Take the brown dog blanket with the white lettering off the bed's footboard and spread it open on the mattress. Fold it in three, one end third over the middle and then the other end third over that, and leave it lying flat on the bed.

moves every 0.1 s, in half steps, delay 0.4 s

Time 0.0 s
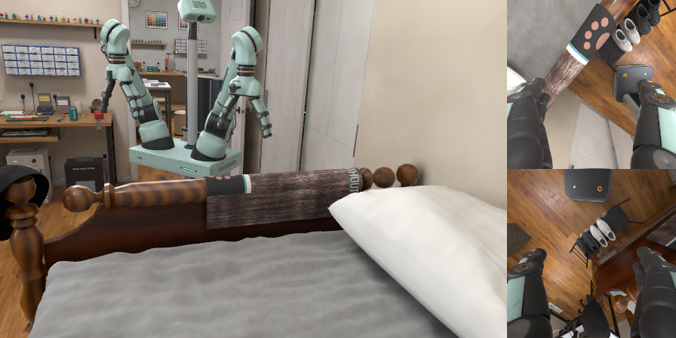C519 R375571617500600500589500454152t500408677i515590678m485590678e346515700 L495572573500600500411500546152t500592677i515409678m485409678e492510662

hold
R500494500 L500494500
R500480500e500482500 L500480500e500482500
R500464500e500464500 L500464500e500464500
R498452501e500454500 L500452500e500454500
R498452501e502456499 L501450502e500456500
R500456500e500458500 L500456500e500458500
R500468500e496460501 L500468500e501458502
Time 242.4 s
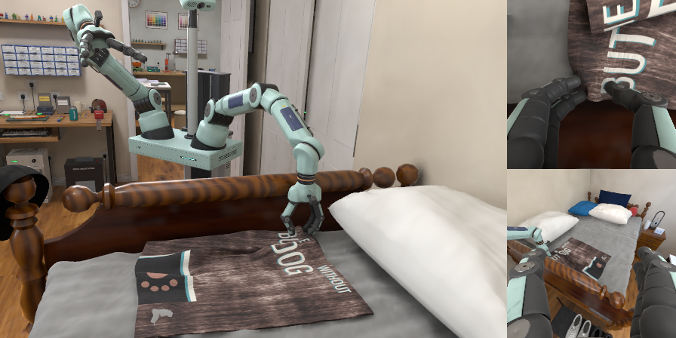C519 R393518557563539433427500431152t500408677i515591678m485591678e328523684 L550653547501600500404501471037t500535677i515473678m485479678e513551621

Lm500506500
Lt500499500m500506500
Lm500507500
Lm500507499
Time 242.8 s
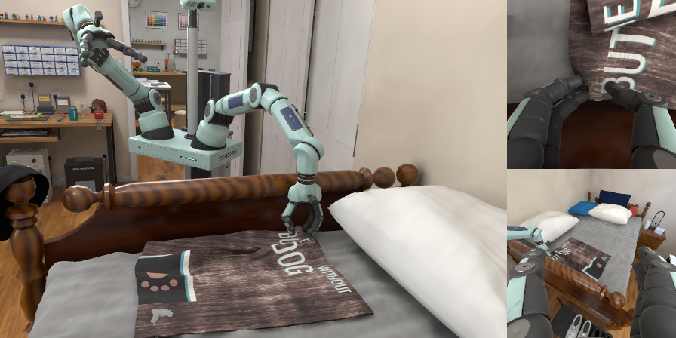C519 R393518557563539433427500431152t500408677i515591678m485591678e328523684 L550653547501600500404501471034t500535677i515474679m485484679e513551621

Lt500498499i500502499m500503498
Lt500487496i500510497m500510495
Lt500477493i500517495m500517492
Lt500470490i500522493m500521490
Li500517494m500517492
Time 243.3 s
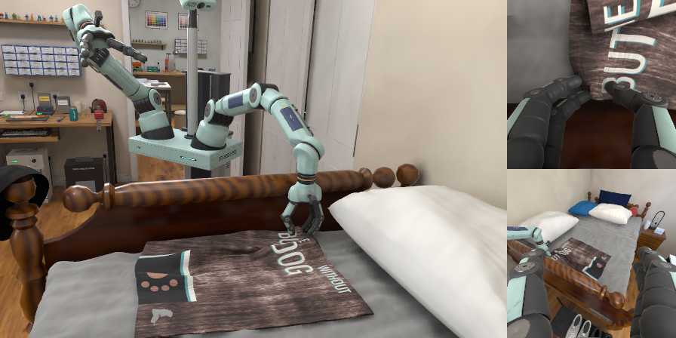C519 R393518557563539433427500431152t500408677i515591678m485591678e328523684 L550653547501600500404501471032t500536677i515474678m485488680e513551621

Lt500482493i500514495m500516493
Lt500482493i500513495
Li500513496m500517493
L500500500t500481492i500513495m500517492
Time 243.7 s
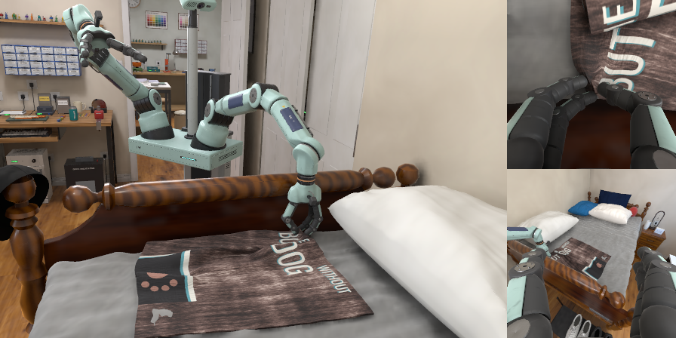C519 R393518557563539433427500431152t500408677i515591678m485591678e328523684 L550654547501600500404501471005t500520673i515486675m485499674e513552621

Lm500517492
Lt500479491i500513494m500518491
L501500502
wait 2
L500500500
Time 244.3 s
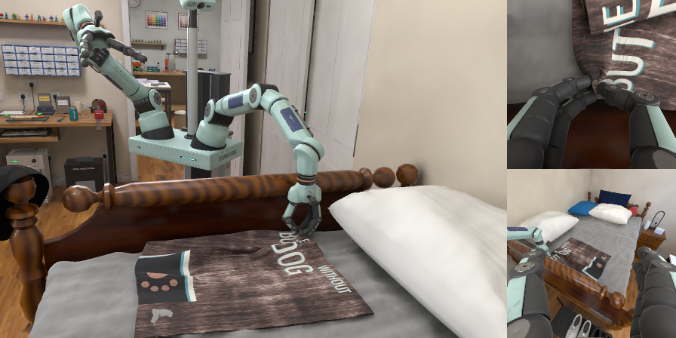C519 R393518557563539433427500431152t500408677i515591678m485591678e328523684 L550654547501600501404501471002t500520674i515490675m485500676e513552621

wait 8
L498488501
L495474504
L491454505i500514495
L490438506
L488428507
L488428507503500501500t500478491i500513494
L488428507i500513494
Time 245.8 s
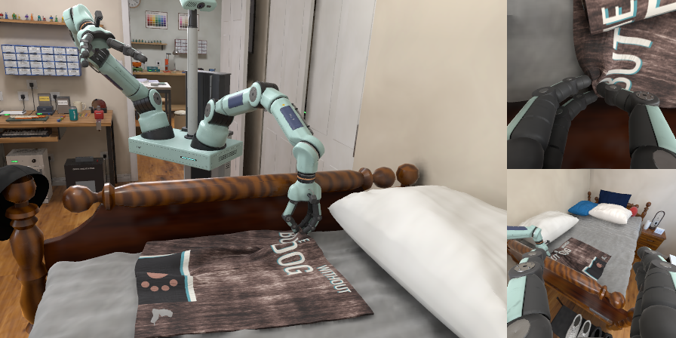C519 R394518556563539433427500431152t500408677i515591678m485591678e328523684 L550651547501600501404501471002t500520674i515490675m485500676e513549621

L485428506t500478490
L482426505t500477490i500514494
L482428505
L482430505
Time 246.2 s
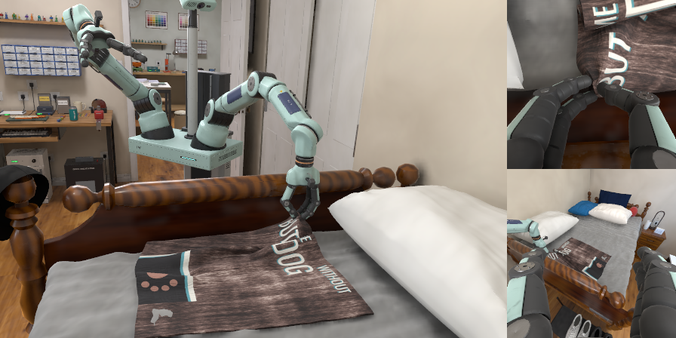C519 R393518557563539433427500431152t500408677i515591678m485591678e328523684 L547637549501600501404501471002t500520674i515491675m485500676e511540625

L484434504
L488448502i500515493
L492466501
L496486500
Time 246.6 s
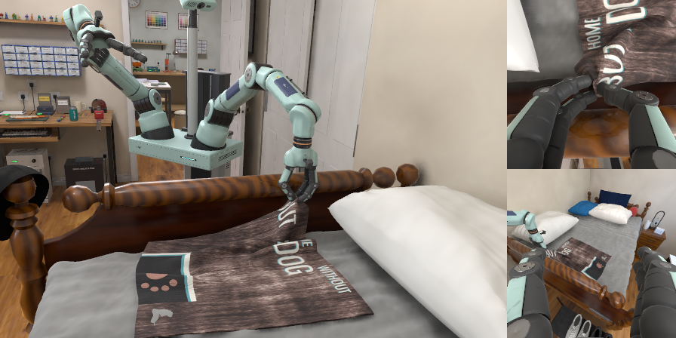C519 R393518557563539433427500431152t500408677i515591678m485591678e328523684 L544622549500600501404501471002t500520675i515491676m485500677e508532628

hold
hold
hold
hold
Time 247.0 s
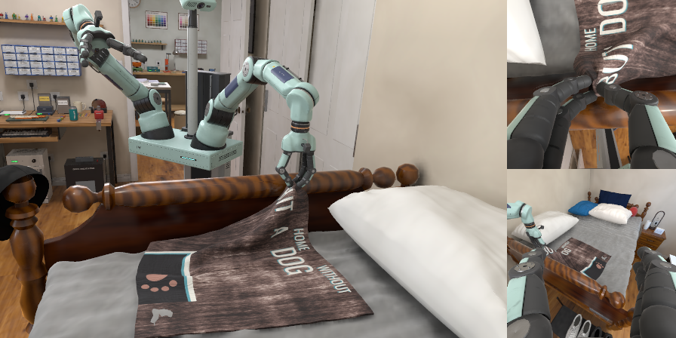C519 R393518557563539433427500431152t500408677i515591678m485591678e328523684 L541610550500600501404501471002t500520675i515491676m485500677e505528630

hold
L503500490497500499500
L505500479495500498500
L508502460490500495500e508520488
L513504444485500495500
L517506433483500494500
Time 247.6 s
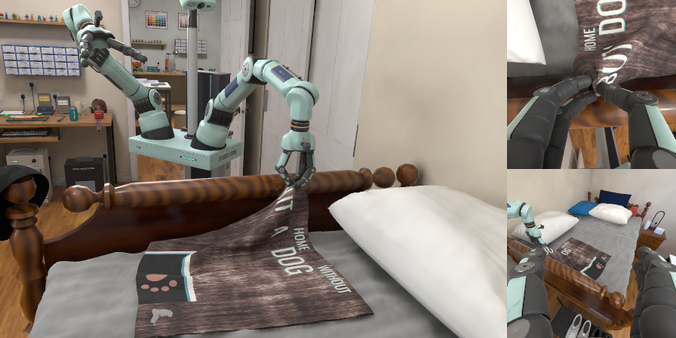C519 R393518557563539433427500431152t500408677i515591678m485591678e328523684 L541610550500600502404501471002t500520675i515491676m485500677e505528629

L518510429480500493500
L520518428479500491500
L520524430479500491500
L521530432477500491500
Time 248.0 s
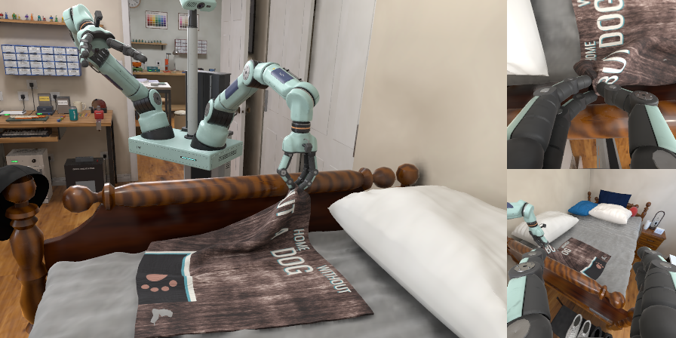C519 R393518557563539433427500431152t500408677i515591678m485591678e328523684 L543611542503600495404501471002t500520675i515491676m485500677e506533627

L522536434477500491500
L522542440477500490500
L524546444479500489500
L519548450479500491500
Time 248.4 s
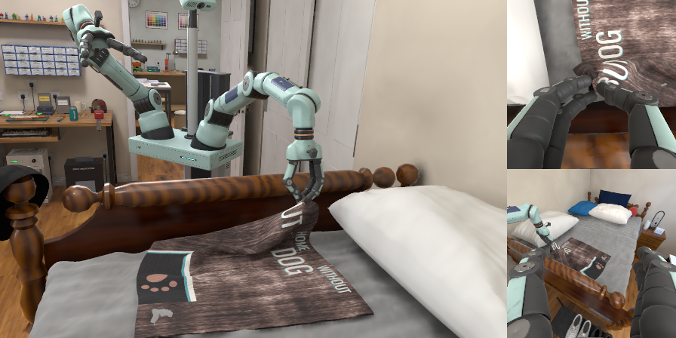C519 R393518557563539433427500431152t500408677i515591678m485591678e328523684 L547614527509598482404503471002t500520675i515491676m485500677e507542621

L517550455480500493500
L515552462482500492500
L518554468485500493500
L516554470485500493500
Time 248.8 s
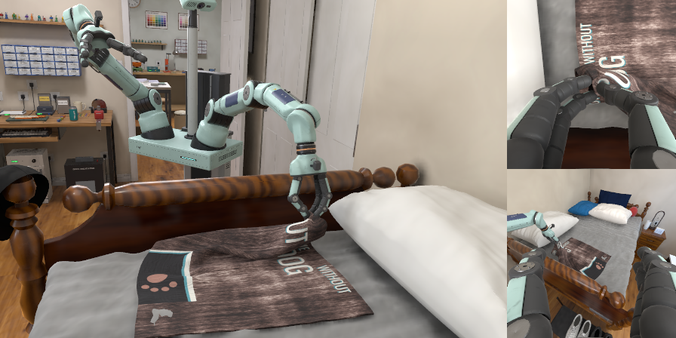C519 R393518557563539433427500431152t500408677i515591678m485591678e328523684 L552623513515593468405505470002t500520675i515491676m485500677e507551618

L515552473485500493500
L509540479489500494500
L506526487492500497500
L503512492
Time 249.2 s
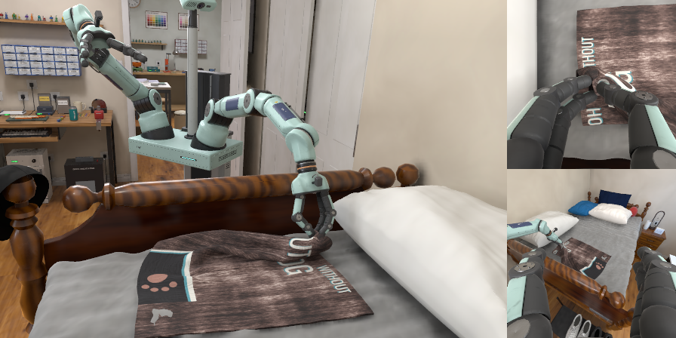C519 R393518557563539433427500431152t500408677i515591678m485591678e328523684 L555634505520588457405506469002t500519675i515491676m485500677e508558616

L502504499
hold
hold
L497492508503500501500
